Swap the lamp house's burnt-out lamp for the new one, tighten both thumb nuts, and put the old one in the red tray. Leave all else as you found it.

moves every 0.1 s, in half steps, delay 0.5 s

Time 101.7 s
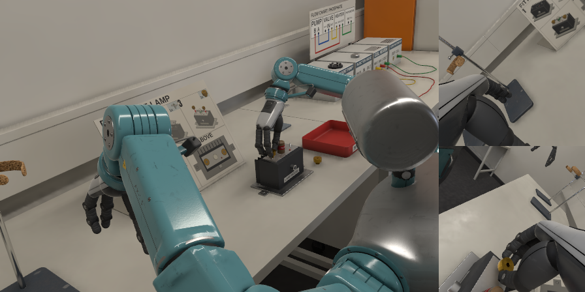C522 R524621531500600500436500423017t514531624i525563625m507563625e602597541 L456592396500600500577500436096t515512623i521394624m504394625e504578323

hold
hold
R502486502500506500500
R503472504500514500500
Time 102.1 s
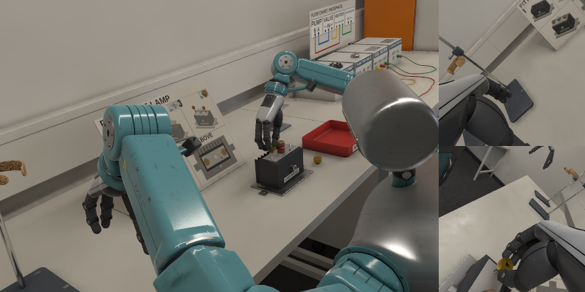C522 R524617531500600500436500423017t515531624i525563625m507563625e601595540 L456592396500600500577500436096t515512623i521394624m504394625e504578323

R512468518500522500500e521480497
R521474537500528500500e532482500
R533486559500532500500
R541500574500536500500
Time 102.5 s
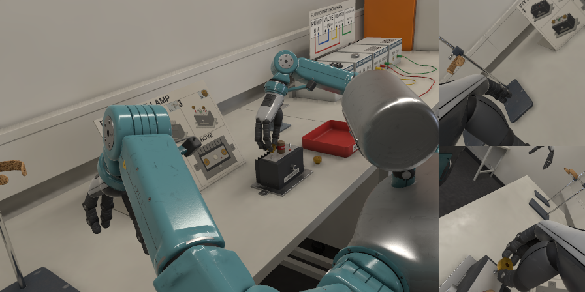C522 R524616531500600500436500423017t515531624i525563625m507563625e601595540 L456592396500600500577500436096t515512623i521394624m504394625e504578323

R544506578500536500500
R545504576502536500500
R545502576502536500500e544504502
R544504578500536500500e536498501
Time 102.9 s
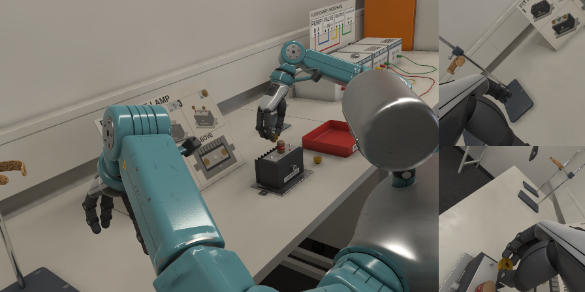C522 R527610536500600500424500435017t515531624i525563625m507563625e605591540 L456592396500600500577500436096t515512623i521394624m504394625e504578323

R543506576500536500500
R541508572500536500500
R535520561502536500500
R526536546502536500500t503512496i498493498
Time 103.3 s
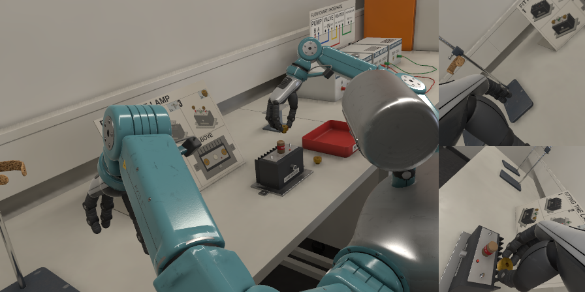C522 R536611553500600500409500458017t515531624i525563625m507563625e615594541 L456592396500600500577500436096t515512623i521394624m504394625e504578323

R514552530500536500500
R508564517500536500500
R503572506500532500500
R502574500500530500500
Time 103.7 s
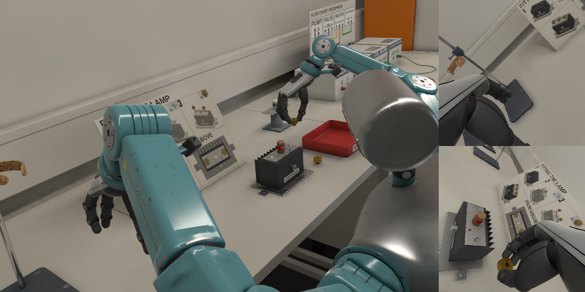C522 R545613569499600500401499484017t515531624i525563625m507563625e623594542 L456592396500600500577500436096t515512623i521394624m504394625e504578323

R500568498500528500500e529516498
R500558500500524500500
R500544500500516500500
R500536502500510500500
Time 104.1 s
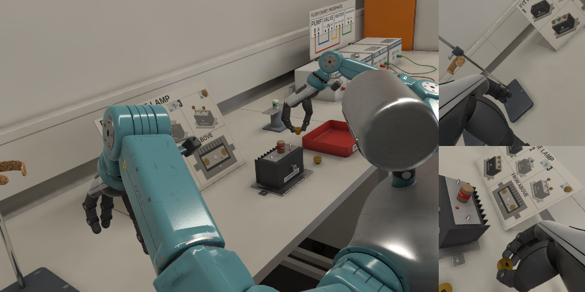C522 R548625575500600500401500511017t517531624i524564625m507562625e631600542 L456592396500600500577500436096t515512623i521394624m504394625e504578323

R500526502
R500520500500502500500t500509498i499494499m500496499
R498514500t500503499i500498499m500499499
R498508500t500499500i500501500m500501500
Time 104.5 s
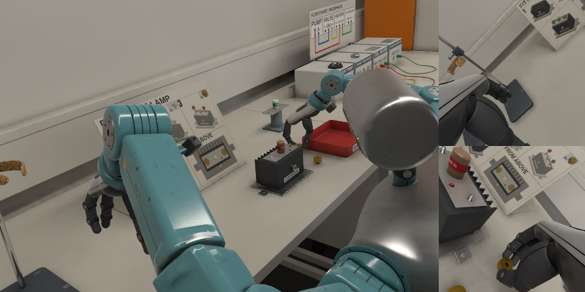C522 R549639575500600500405500530017t517531624i524564625m507562625e637604541 L456592396500600500577500436096t515512623i521394624m504394625e504577323

Rt500499500
Rt500499500i500502500m500502500
Rt500498500i500503500m500503500
Rt500495500i500506500m500507500
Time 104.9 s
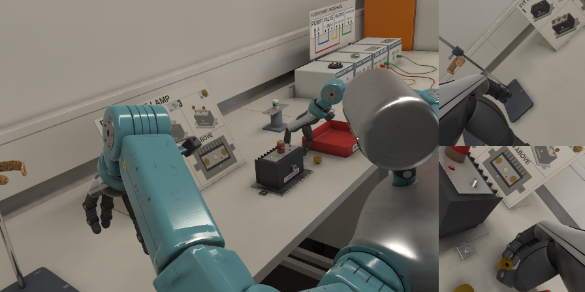C522 R549644575500600500406500533017t517531624i524564626m507562625e638606541 L456592396500600500577500436096t515512623i521394624m504394625e504577323

Rt500492500i500507500m500509500
Rt499494500i499505500
R500492500m500503500
R500484500
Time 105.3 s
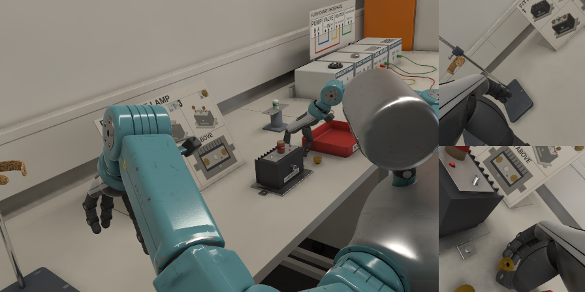C522 R548645575500600500406500533021t516528624i525565625m507564625e638606541 L456592396500600500577500436096t515512623i521394624m504394625e504577323

R500478500500504500500
R500476502498512502500
R502470502496520503500
R502462502494526503500
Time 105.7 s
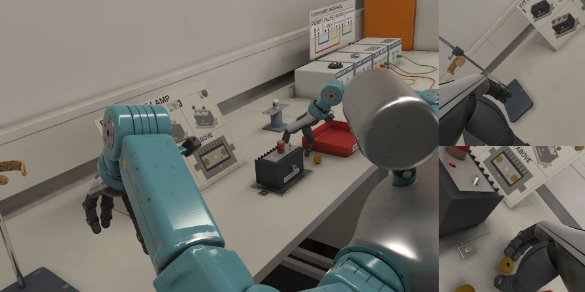C522 R548645575500600500406500533036t516521624i524572625m507573625e638606541 L456592396500600500577500436096t515512623i521394624m504394625e504577323

R502454500491532505500
R500450500491534505500
R500448502491534505500e495476495
R500448502491536507500
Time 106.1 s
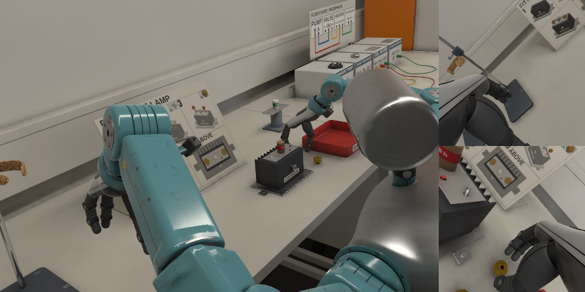C522 R548640575499600499408500539037t516521624i524573625m507573625e637605541 L456592396500600500577500436096t515512623i521394624m504394625e504577323

R500450500491536507500
R500452500493534507500
R501454496495534507500
R499458492495536509500
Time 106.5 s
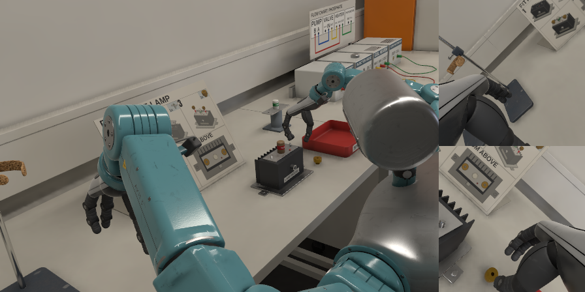C522 R549630575495600493419500559037t516521624i524573625m507573625e637603541 L456592396500600500577500436096t515512623i521394624m504394625e504577323

R496464485495536509500
R494470481495536509500
R491478475495536509500e495482495
R488482470497534510500e491478495
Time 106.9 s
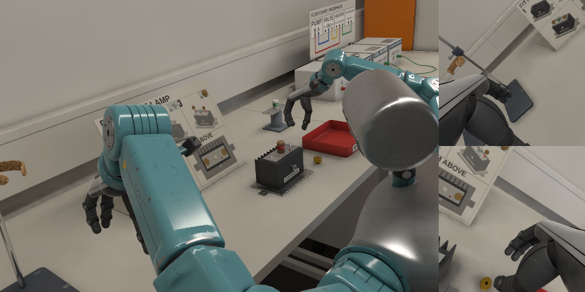C522 R548619575487599490438500578037t516521624i524573625m507573625e636598540 L456592396500600500577500436096t515512623i521394624m504394625e504578323

R484490464497534510500
R483496460497536510500
R481500457497536510500
R480502453499536510500
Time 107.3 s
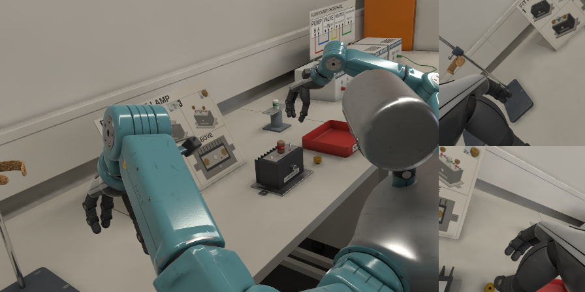C522 R547612572477597491461500592037t516521624i524573625m507573625e634595540 L456592396500600500577500436096t515512623i521394624m504394625e504577323

R480504451501536510500
R480504451501534510500
R480504453501534510500e459472493
R478504453501536510500e453468490
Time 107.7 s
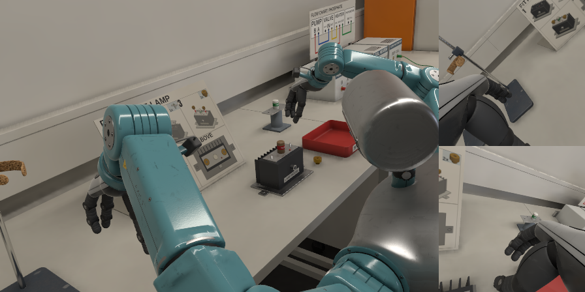C522 R544610564468595496487500599037t516521624i524573625m507573625e632591539 L456592396500600500577500436096t515512623i521394624m504394625e504578323

R478504453501536510500e447472489
R478506453503534510500e443474487
R481508459503532508500e447476485
R486510468503528508500
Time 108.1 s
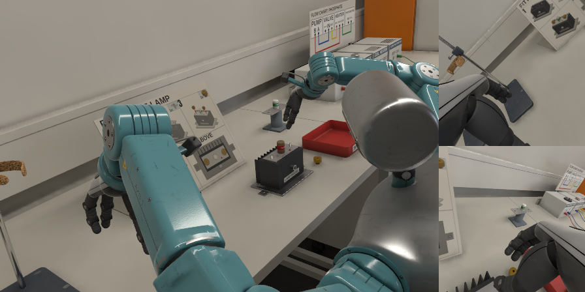C522 R539610554461592506513499599037t516521624i524573625m507573625e625587538 L456592396500600500577500436096t515512623i521394624m504394625e504578323

R491514477501520506500
R494520483500510502500e477492491
R495528489500504500500e491488491
R497532494t499502500i500498500m500499500e497494496
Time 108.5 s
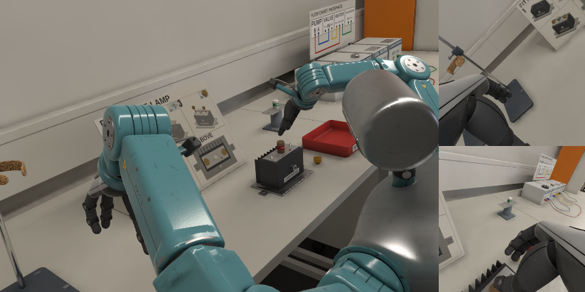C522 R534611544457588518538499593037t516521624i524573625m507573625e614581536 L456592396500600500577500436096t515512623i521394624m504394625e504577323

R498532498t500503500i500499500e496504501
R500528500t500507499i500497500m500497500
R500518500t500501500i501500500m499500500
Ri500499500m500499500
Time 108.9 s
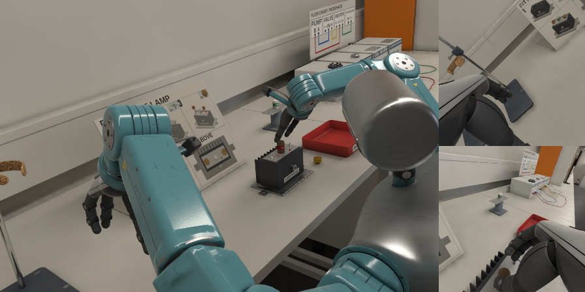C522 R532615540457587525549500587037t516521624i524573625m507573625e607578534 L456592396500600500577500436096t515512623i521394624m504394625e504578323

Rm500499500
hold
Rt500501500i500498500m500499500
Rt500505500i500495500m500495500
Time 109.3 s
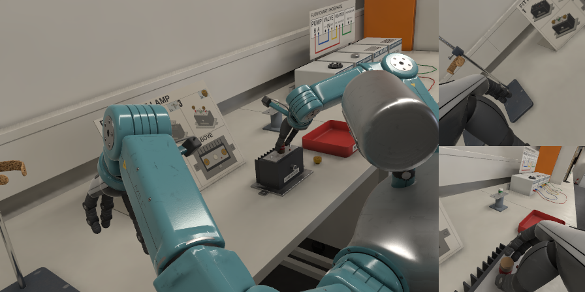C522 R532621539457587525549500587030t515525624i524571625m507571625e606578533 L456592396500600500577500436096t515512623i521394624m504394625e504578323

Ri500495500
Rt500504500i500495500m500495500
Rt500504500i500495500m500495500
Rt500504500i500495500m500495500
Rt500504500i500495500m500495500
